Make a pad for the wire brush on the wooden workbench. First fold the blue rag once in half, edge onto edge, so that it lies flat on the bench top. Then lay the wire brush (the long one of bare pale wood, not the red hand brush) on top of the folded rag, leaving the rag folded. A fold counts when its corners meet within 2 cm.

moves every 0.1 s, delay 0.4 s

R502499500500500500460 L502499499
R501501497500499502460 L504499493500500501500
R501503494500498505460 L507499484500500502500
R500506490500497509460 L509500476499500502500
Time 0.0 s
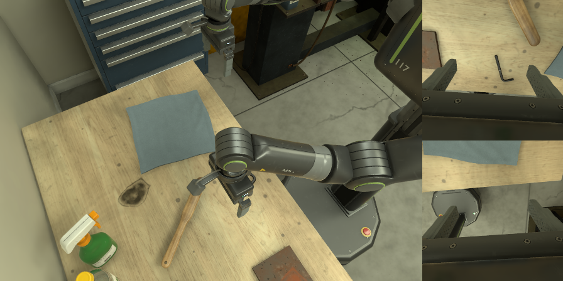C560 R505678421500600500450500587110e548650473 L513684318500600500450500586110e584649321

R499508486499495512460 L509501473499500503500
R499511483499494514460 L509500473
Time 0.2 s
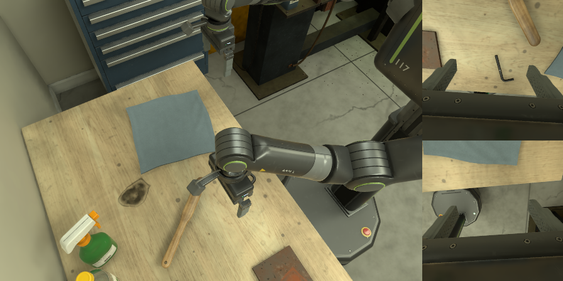C560 R505678421500600500450500586110e548650473 L513684318500600500450500586110e584649321

R498512481499494515464 L510500473499500502500
R498514478499493515500 L509500473499500503500
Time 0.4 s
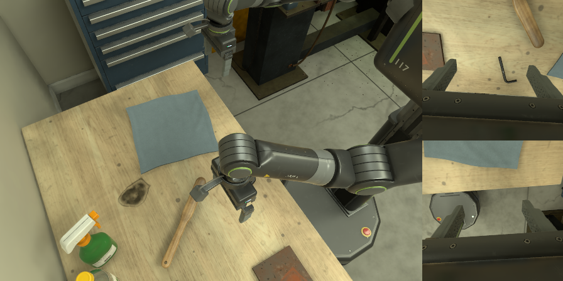C560 R505679419495600500448498585083e549652472 L514684314499600500450499586110e585651320

R498515475498492514500 L509501473499500503500
R499519470498490513500 L509500472499500503500
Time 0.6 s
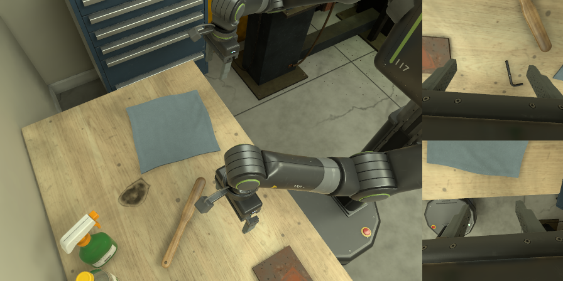C560 R504681416485599498445493583066e551656471 L516684308496600499450499586110e586654317

R500524465499488511500 L510500472500500503500
R502527461500486506500 L509500472500500503500
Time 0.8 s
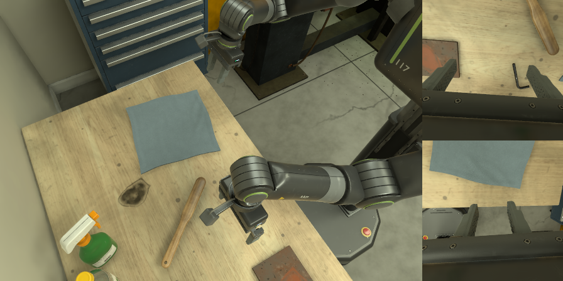C560 R504684411474597496442488581037e555662468 L518684302495600498450499586110e588656314

R503528460501486501500 L509501473499500502500
R503527462502487496500 L509501473499500502500
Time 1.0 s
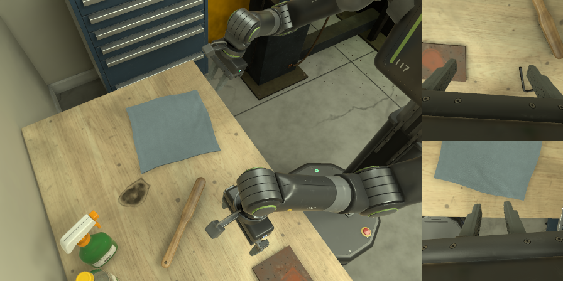C560 R503688405465593493438483577034e560670462 L520684296492600498450498587110e590658310

R504525467503489491500 L509500473499500503500
R505522472505490488500 L509500473499500503500
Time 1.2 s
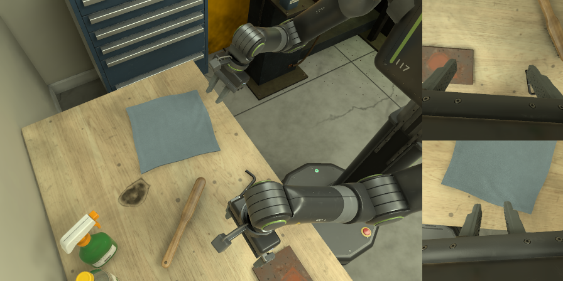C560 R503694397460591488432479570034e567679453 L522685289490599498450497587110e592660307

R505520474505491488500 L509500474499500502500
R505516478504492489500 L508500478500500502500
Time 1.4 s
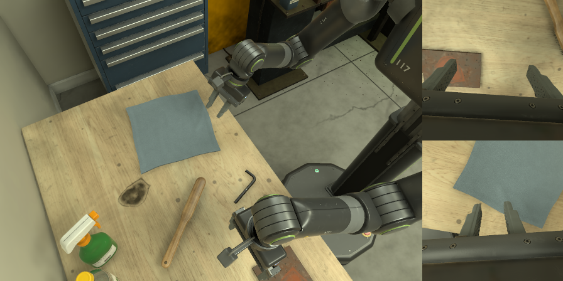C560 R504701388462591485425479563034e572685442 L523685284488599497450497587110e594661303

R505512484503494491500 L506499485500500502500
R504508489502496494500 L504499492
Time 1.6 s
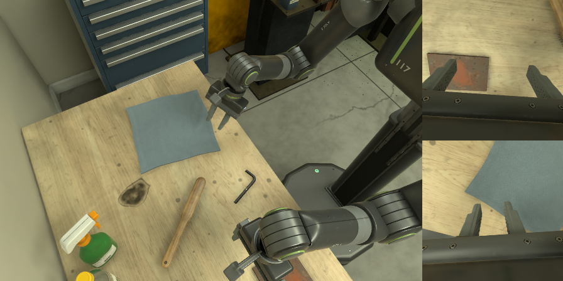C560 R504706381471594485418483555034e573687432 L525685277486599496450496587110e596662299

R502504494501498497500
R501502497501499499500
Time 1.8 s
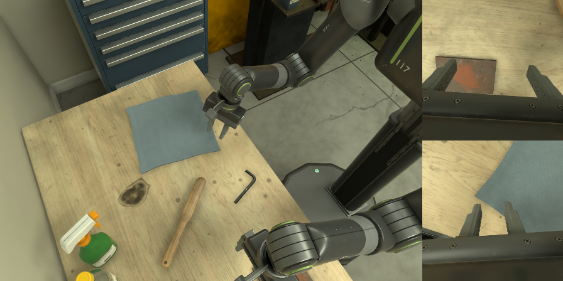C560 R505711376481597487414489549034e571687424 L527685272485599496450496587110e598663294

hold
hold
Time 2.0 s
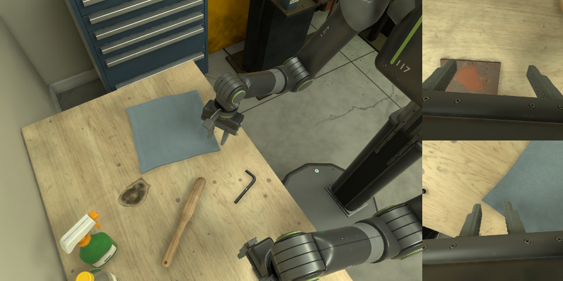C560 R506714373487599489411494545034e569687419 L528685269483599496450495587110e599663292

hold
hold
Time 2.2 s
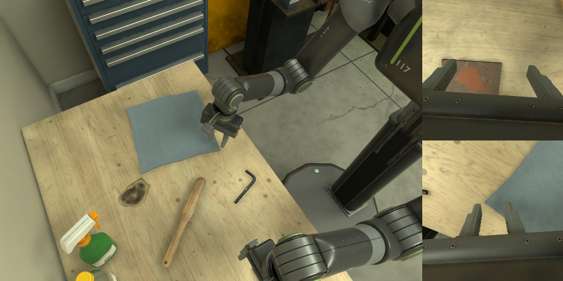C560 R506714372489599490410495544034e568687417 L528685269483599496450495587110e600664291

hold
R502498501 L502498500
L503498500
hold
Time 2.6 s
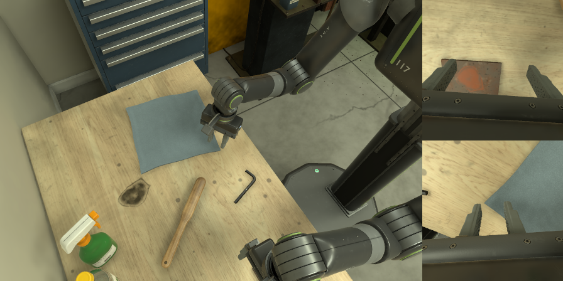C560 R506715371489599490410494544034e568687417 L528685269484599496450495587110e600664291

R502499500
hold
R501501500
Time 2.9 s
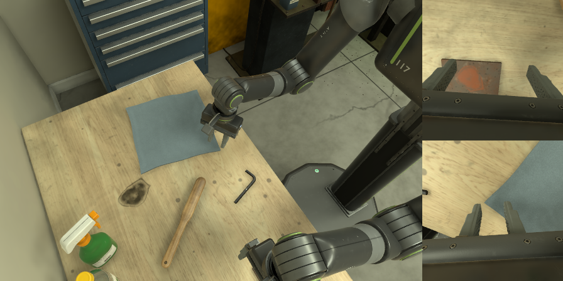C560 R506714372489599490410494544034e568687417 L528685269484599496450495587110e600663291

R502509499
R503516499
R502518499
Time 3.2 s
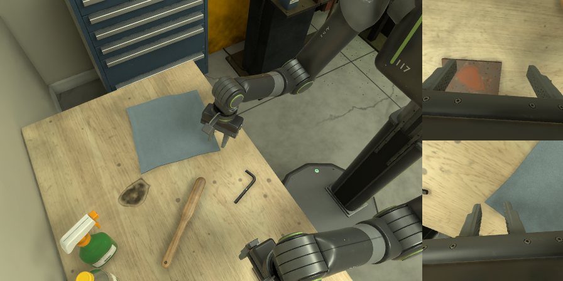C560 R507714372489599490410494544034e569687417 L528685269484599496450495587110e600664291

R502516499
R502512499
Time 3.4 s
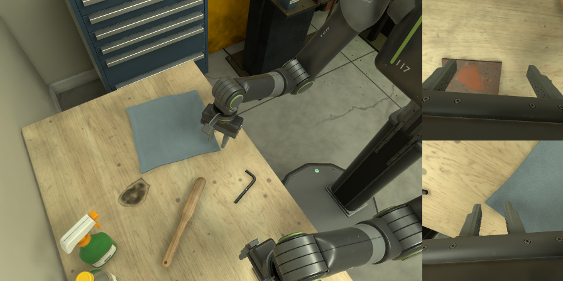C560 R506715371489599490410494544034e569687417 L528685269484599496450495587110e600664291

R501508500500500500489
R498503502
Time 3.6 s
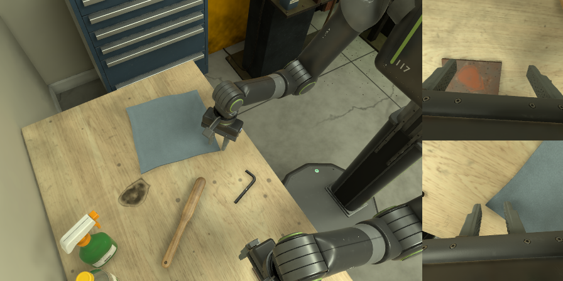C560 R507719371489599490410495544034e570687416 L528685269484599496450495587110e600664291

R496500503500500500478
R495501503
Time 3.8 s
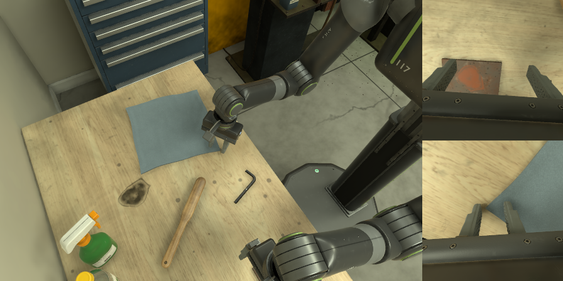C560 R507723371489599490410495544034e572688416 L528685269484599496450495587110e600664291

R495501503500500500474
R497501503
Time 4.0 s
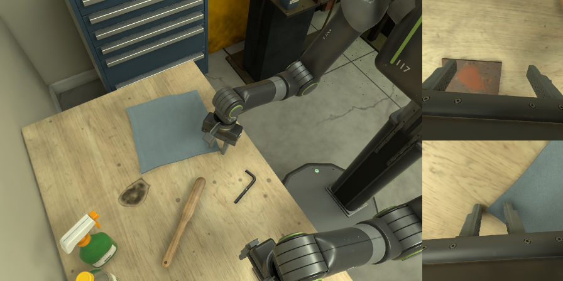C560 R507724371489599490410495544034e572688416 L528685269484599496450495587110e600664291

R498501502
hold
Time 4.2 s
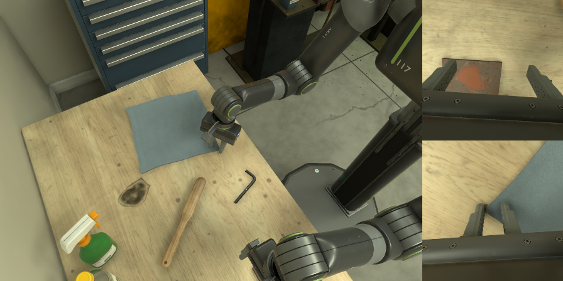C560 R506724372489599490410494544019e571688417 L528685269484599496450495587110e600664291

hold
hold
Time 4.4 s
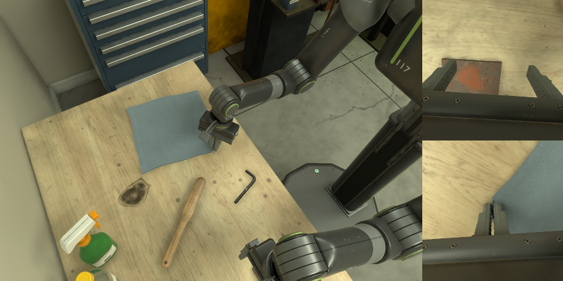C560 R504724372489599490410494544004e570687417 L528685269484599496450495587110e600664291

R493495505499502498500
R486488508499504496500
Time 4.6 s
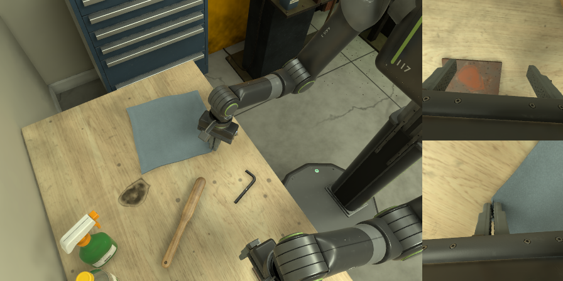C560 R504724372489599490410494544004e569687418 L528685269484599496450495587110e600664291

R481485511499506495500
R478485512498508494500
R474488514495510493500
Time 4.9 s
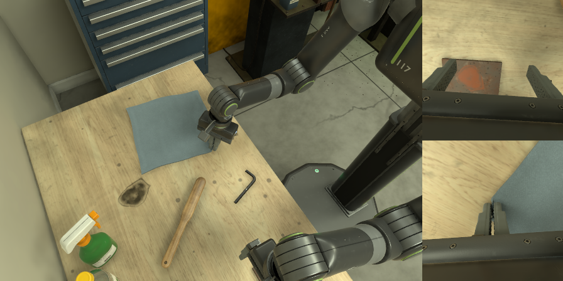C560 R504724372489599490410494544004e569687418 L528685269484599496450495587110e600664291

R470492517493512492500
R468494518492513491500
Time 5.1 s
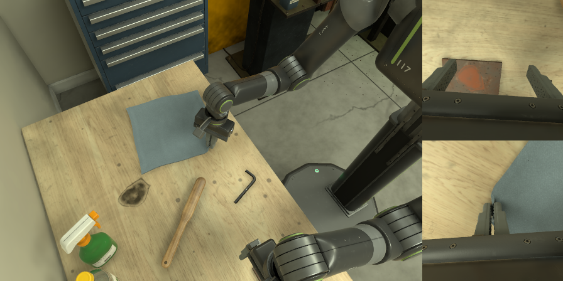C560 R500722374492599490411497546004e564685419 L528685269484599496450495587110e600664291

R468494518492514491500
R472493520492514492500 L501500500
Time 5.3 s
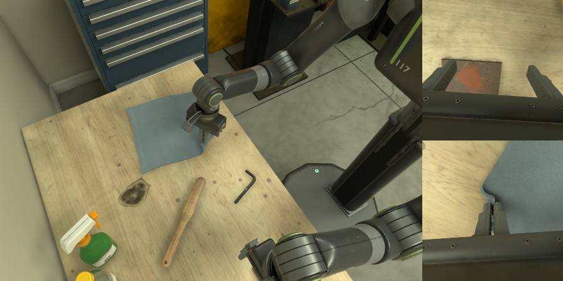C560 R495719377496599489414502552004e558681422 L528685269484599496450495587110e600664291

R478494522492514493500
R484495524491515494500
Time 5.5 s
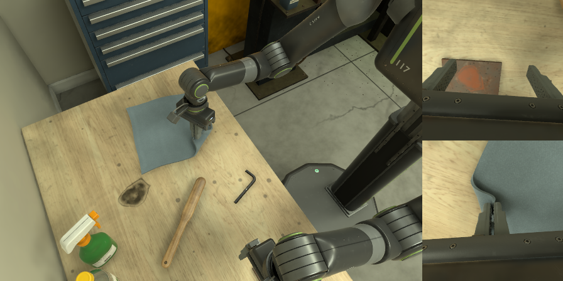C560 R488717380501599484420510559004e550676426 L528685269484599496450495587110e600664291

R488495525491515494500
R492495526491514495500
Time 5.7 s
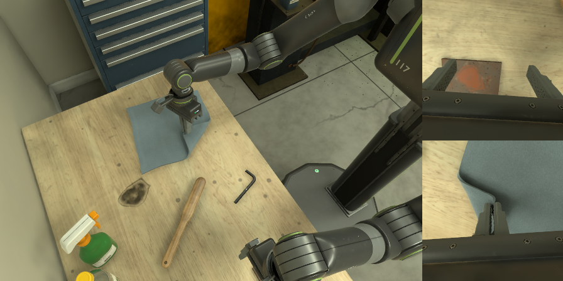C560 R481716384507597478428520566004e543670429 L528685269484599496450495587110e600664291

R496495525491514495500
R501497523491515495500
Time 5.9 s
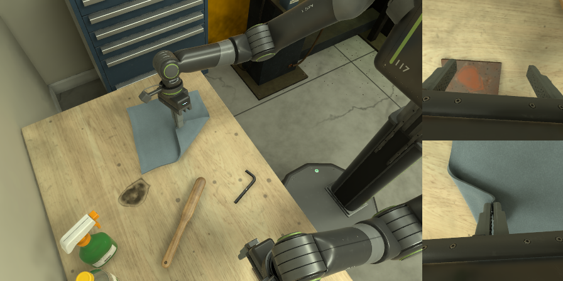C560 R475715389510595471437528572003e539665432 L528685269484599496450495587110e600664291

R504497522491515496500
R507496521491515496500
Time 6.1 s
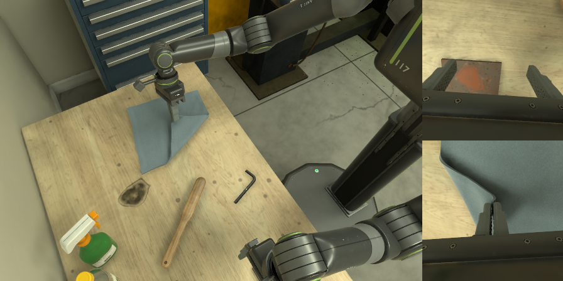C560 R472715395511592463447537576003e537662436 L528685269484599496450495587110e600664291

R508496521490515496500
R510497520490516497500
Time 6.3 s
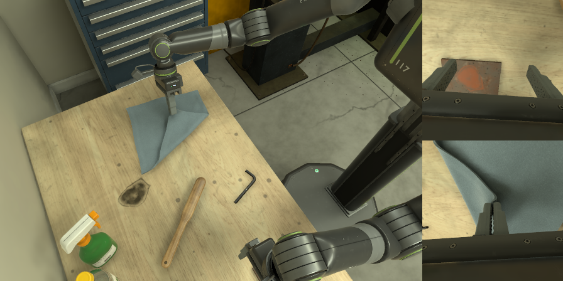C560 R470714400510589456457544579003e537660442 L528685269484599496450495587110e600664291

R511497519491516498500
R513496518492516498500
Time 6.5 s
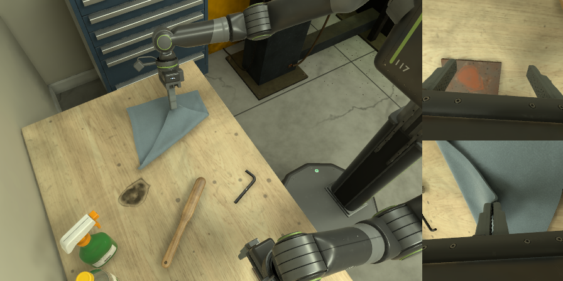C560 R470714405508586449468551580003e539660448 L528685269484599496450495587110e600664291

R515496517492516498500
R516497516492516498500
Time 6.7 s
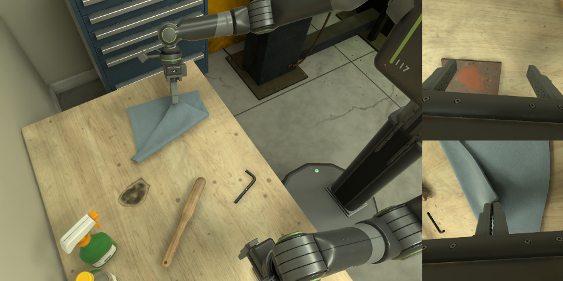C560 R472713410504581442479557579003e542660454 L528685269484599496450495587110e600664291

R516497515492517498500
R516497512493517499500
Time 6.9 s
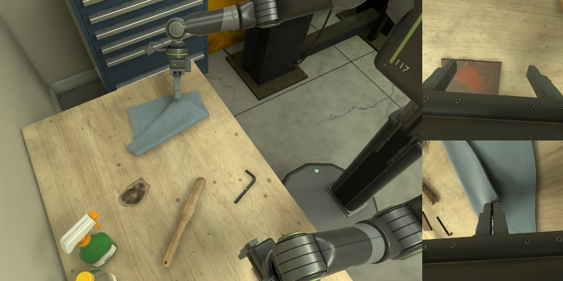C560 R474712414498577437490563577003e547660462 L528685269484599496450495587110e600664291

R515498510494515499500
R512498507495512499500
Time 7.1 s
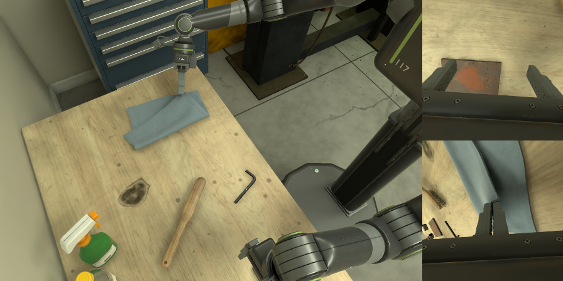C560 R477712418491574433501567574003e553660469 L528685269484599496450495587110e600664291

R509498504496509500500
R506499502498505500500
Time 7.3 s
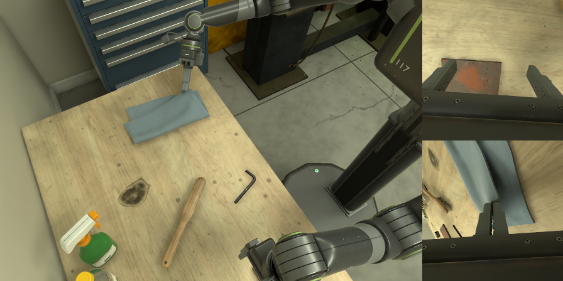C560 R480711422483570430511571569003e560659476 L528685269484599496450495587110e600664291

R504499501499503500500
hold
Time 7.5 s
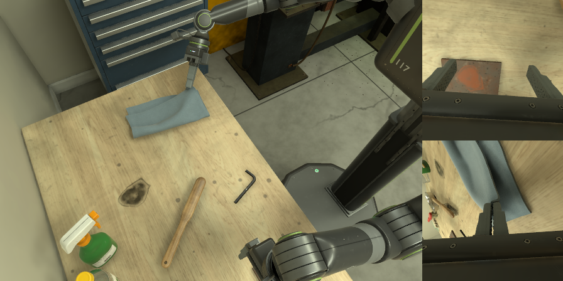C560 R483711424475567430520574564003e566657481 L528685269484599496450495587110e600664291

hold
hold
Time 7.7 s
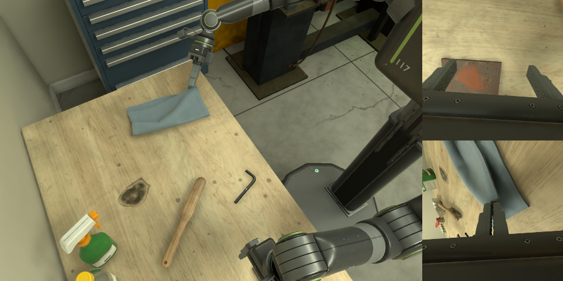C560 R485711426471565430524576560003e569657484 L528685269484599496450495587110e600664291

L502499500
R502502501
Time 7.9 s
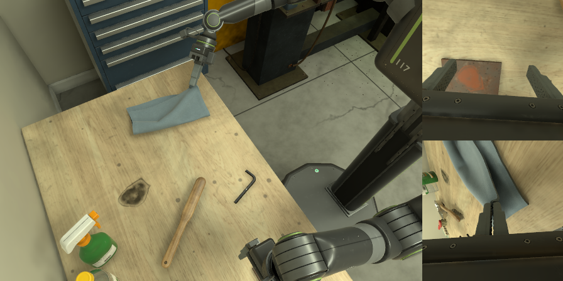C560 R485711426469564430526577559003e571656484 L528685269484599496450495587110e600663291

R503507504
R505511506
R505512507
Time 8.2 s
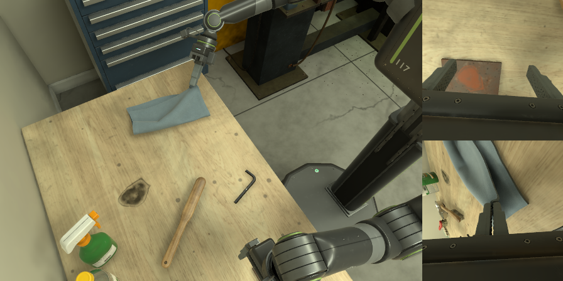C560 R485711426469564430526577559003e571656485 L528685269484599496450495587110e600664291

R504511506
R504507504
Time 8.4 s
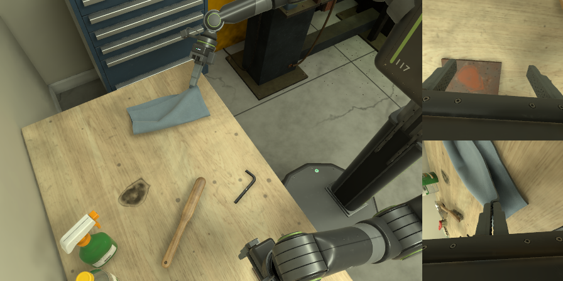C560 R485712426469564430526577559003e571656484 L528685269484599496450495587110e600664291

R503503502500500500511
R502501501
